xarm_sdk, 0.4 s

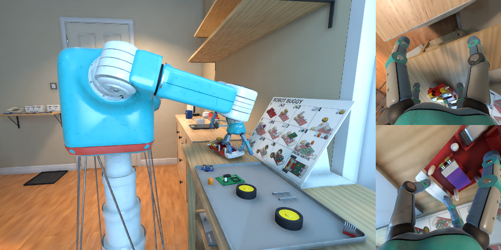R 493 -19 851, 1 -1 -100, 98 18 1, 39, tips 0 -29 125, 92 0 111, 0 24 122, -93 0 111. L 550 257 914, 0 0 -100, 96 27 0, 126, tips 0 73 123, 72 0 123, 0 -73 123, -72 0 123. Base. Camera 63 -761 1111, 27 95 -17, 96 -27 -1
right.set_servo_cartesian([493.3, -19.3, 850.7, 179.6, 0.7, 100.4])
right.set_gripper_position(263)
right.move_thumb(0.0, -28.9, 125.1)
right.move_index(92.2, 0.0, 111.4)
right.move_middle(0.0, 23.5, 122.2)
right.move_ring(-92.5, 0.0, 111.1)
left.set_servo_cartesian([549.6, 257.4, 913.6, -179.9, 0.1, 105.8])
left.set_gripper_position(850)
left.move_thumb(0.0, 73.1, 123.4)
left.move_index(72.2, 0.0, 123.1)
left.move_middle(0.0, -72.7, 123.4)
left.move_ring(-72.5, 0.0, 123.4)
base.move(0.0, 0.0, 0.0)

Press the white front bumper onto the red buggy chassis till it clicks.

right.set_servo_cartesian([491.3, -16.8, 836.0, 180.0, 0.4, 100.4])
right.set_gripper_position(251)
right.move_thumb(0.0, -26.2, 125.4)
right.move_index(92.5, 0.0, 111.2)
right.move_middle(0.0, 24.8, 124.4)
right.move_ring(-92.5, 0.0, 111.2)
left.set_servo_cartesian([550.9, 258.0, 912.7, -179.8, 0.1, 105.8])
left.move_thumb(0.0, 73.5, 122.8)
left.move_index(72.4, 0.0, 122.9)
left.move_middle(0.0, -72.8, 123.5)
left.move_ring(-72.8, 0.0, 123.2)
